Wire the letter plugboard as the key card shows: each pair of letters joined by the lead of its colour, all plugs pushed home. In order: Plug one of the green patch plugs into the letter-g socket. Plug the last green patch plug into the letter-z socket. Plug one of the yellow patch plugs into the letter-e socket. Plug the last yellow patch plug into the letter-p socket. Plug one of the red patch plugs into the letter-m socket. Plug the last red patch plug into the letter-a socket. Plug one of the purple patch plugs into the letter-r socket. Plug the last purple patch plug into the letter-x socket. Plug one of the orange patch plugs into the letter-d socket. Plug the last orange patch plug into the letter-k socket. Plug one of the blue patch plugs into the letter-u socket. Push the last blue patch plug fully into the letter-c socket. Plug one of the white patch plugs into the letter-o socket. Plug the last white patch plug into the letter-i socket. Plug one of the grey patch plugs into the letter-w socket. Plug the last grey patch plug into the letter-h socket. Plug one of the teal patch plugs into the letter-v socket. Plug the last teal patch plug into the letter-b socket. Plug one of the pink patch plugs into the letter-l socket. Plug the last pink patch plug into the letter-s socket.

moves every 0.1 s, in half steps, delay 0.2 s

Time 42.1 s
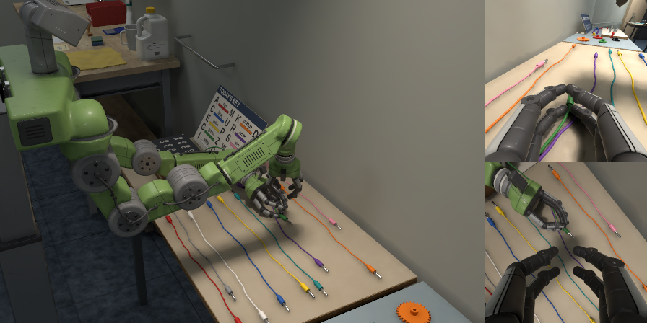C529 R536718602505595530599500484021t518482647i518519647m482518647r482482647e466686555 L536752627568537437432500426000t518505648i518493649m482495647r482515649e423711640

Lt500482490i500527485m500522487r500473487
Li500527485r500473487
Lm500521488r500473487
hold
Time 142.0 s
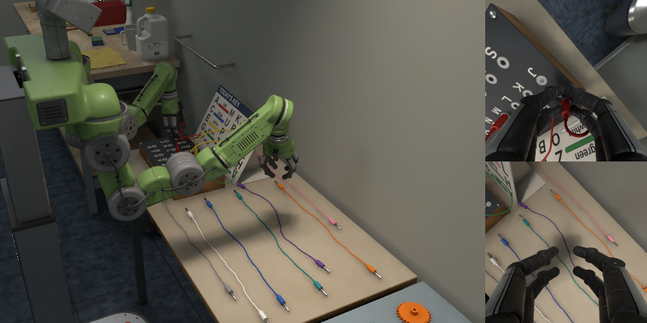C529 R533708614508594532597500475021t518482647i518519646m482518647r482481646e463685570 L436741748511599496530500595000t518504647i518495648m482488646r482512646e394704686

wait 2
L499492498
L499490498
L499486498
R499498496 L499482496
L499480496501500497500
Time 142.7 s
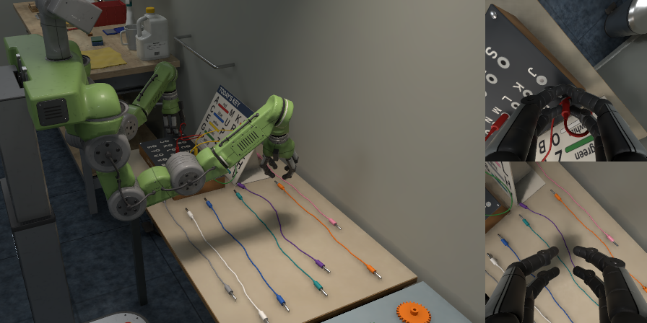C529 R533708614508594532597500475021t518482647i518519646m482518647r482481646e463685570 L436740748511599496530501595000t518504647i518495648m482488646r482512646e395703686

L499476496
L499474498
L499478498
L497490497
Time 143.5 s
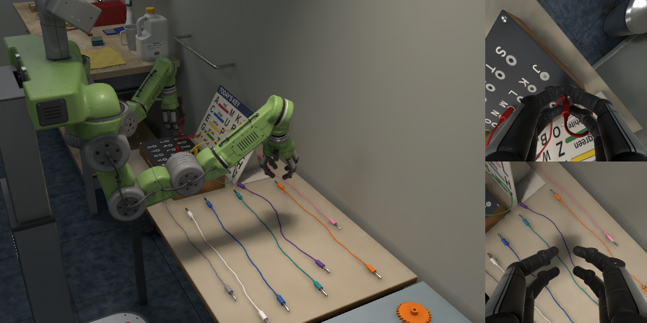C529 R533708614508594532597500475021t518482647i518519646m482518647r482481646e463685570 L436736748512599496530500595000t518504647i518495648m482489646r482512646e394701686

hold
Lt500494495i500516491
Lt500510500i500495500m500520491r500480491
Lt500510500
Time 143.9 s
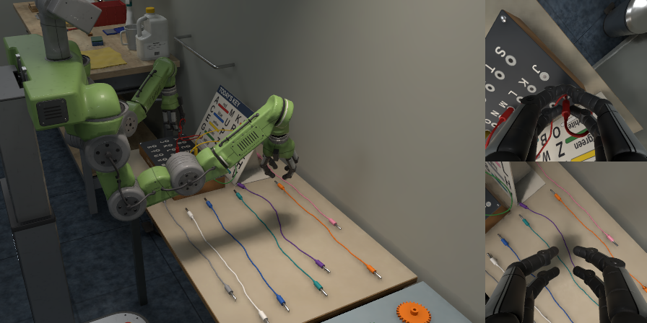C529 R533708614508594532597500475021t518482647i518519646m482518647r482481646e463685570 L436736748512599496530500595000t518505647i518495648m482489646r482512646e394701686

Li500494499m500520490
Li500494499
Li500495500
hold
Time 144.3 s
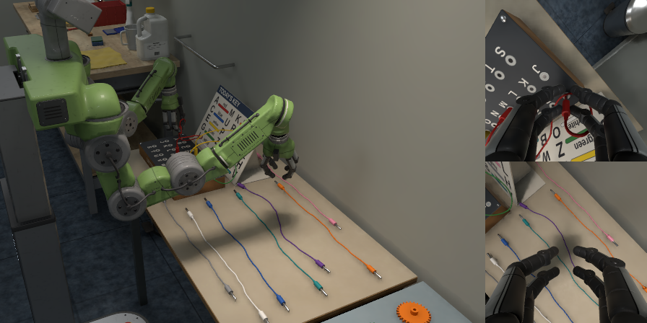C529 R533708614508594532597500475021t518482647i518519646m482518647r482481646e463685570 L436736748512599496530500595009t518515647i518490646m482488647r482512647e394701686

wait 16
Lt500504500i500495500m500492500r500507500
Lm500491500r500508500
Lm500491500r500508500
Lm500496500
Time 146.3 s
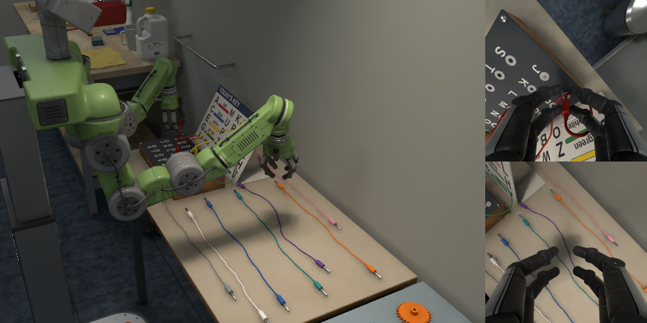C529 R533708614508594532597500475021t518482647i518519646m482518647r482481646e463685570 L436736748512599496530500595017t518517647i518484647m482486646r482515646e394701686

Lm500500501r500501500
Lm500502500
L499498498499500498500r500499500
Re503502501 L499496498499500496500r500499500e498492501
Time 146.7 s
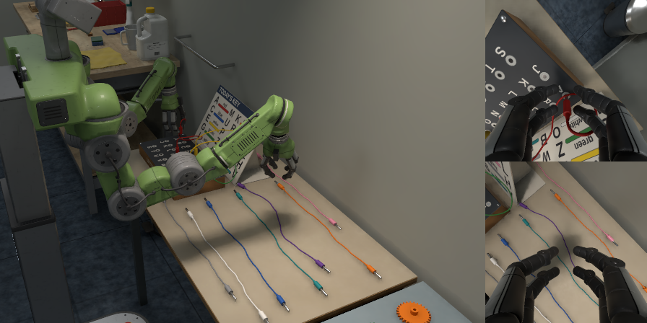C529 R533708614508594532597500475021t518482647i518519646m482518647r482481646e463685570 L436736748512599496530500595021t518519647i518481647m482480647r482520647e394701686

L497496499497500490500r500499500
L497492499493500479500
L497490499491500471500
L498488501490500470500
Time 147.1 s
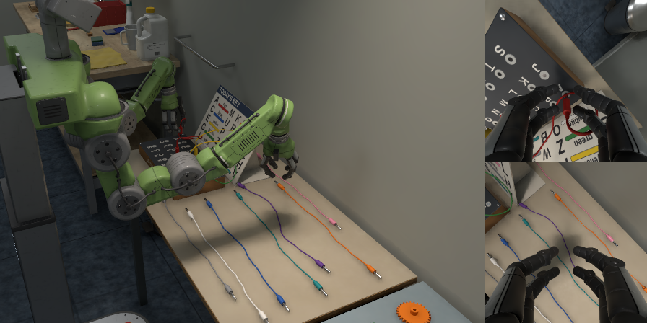C529 R533708614508594532597500475021t518482647i518519646m482518647r482481646e463685570 L436735747517598494530500595021t518519647i518481647m482481646r482519646e392700686

L497492499493500477500
L499496498496500489500
hold
hold
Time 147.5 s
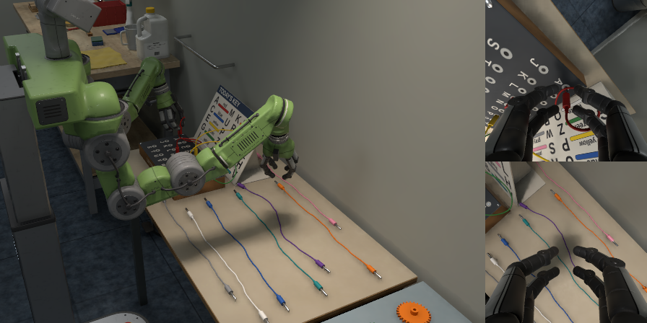C529 R532708614508594532597500475021t518482647i518519646m482518647r482481646e463685570 L437733748535593489530500595021t518519647i518481647m482481646r482518646e388701687

hold
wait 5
L497496497
L494496495
hold
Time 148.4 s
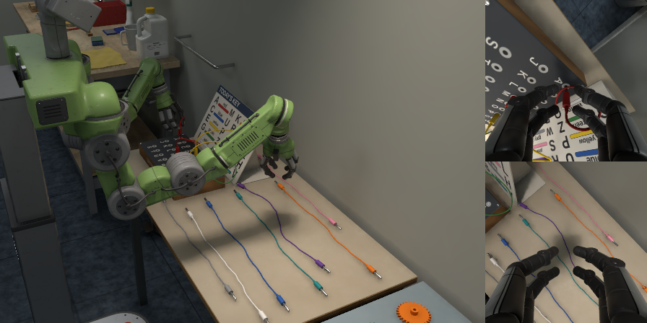C529 R533708614508594532597500475021t518482647i518519646m482518647r482481646e463685570 L437733748535593488530500595021t518519647i518481647m482481646r482518646e388701687

hold
hold
Lt500495500i500506500m500505500r500495500
hold
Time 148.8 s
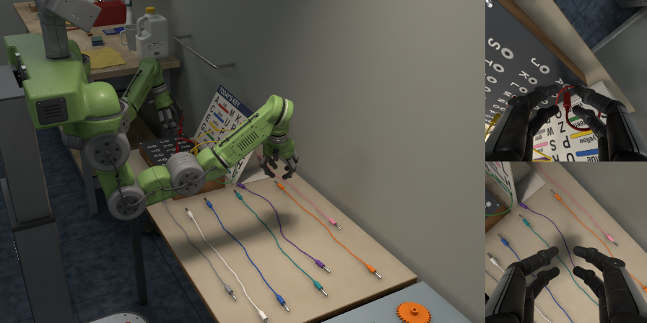C529 R533708614508594532597500475021t518482647i518519646m482518647r482481646e463685570 L436733747535593489530500595021t518519647i518481647m482481646r482518646e388701687

Lt500495500i500506500m500505500r500495500
Lt500495500i500506500m500505500r500495500
Lt500495500i500506500m500505500r500495500
Lt500495500i500506500m500505500r500495500
